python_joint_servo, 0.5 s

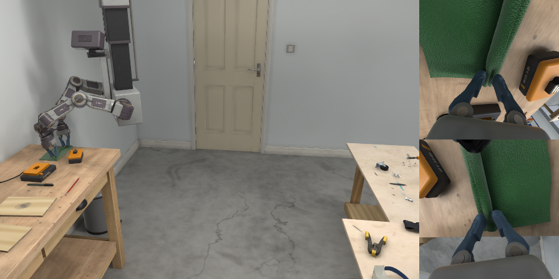R joints 115 -1 51 85 25 -28 -47, 400 69 196, -2 42 -91, 84 -48 -24, 12. L joints 115 -14 -22 62 -43 -61 -82, 468 192 194, -22 12 -97, -84 48 24, 12. Torso joints 482. Base. Camera 345 2238 1080, -36 -84 -40, -92 39 -1
right.servo_j([2.005, -0.023, 0.898, 1.484, 0.430, -0.484, -0.826])
right.gripper.move(0.012)
left.servo_j([2.009, -0.243, -0.389, 1.087, -0.759, -1.073, -1.439])
left.gripper.move(0.012)
torso.move(0.482)
base.move(0.000, 0.000, 0.000)

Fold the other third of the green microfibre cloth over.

right.servo_j([1.998, -0.018, 0.868, 1.426, 0.421, -0.528, -0.864])
right.gripper.move(0.032)
left.servo_j([1.953, -0.201, -0.328, 0.943, -0.722, -1.155, -1.422])
left.gripper.move(0.032)
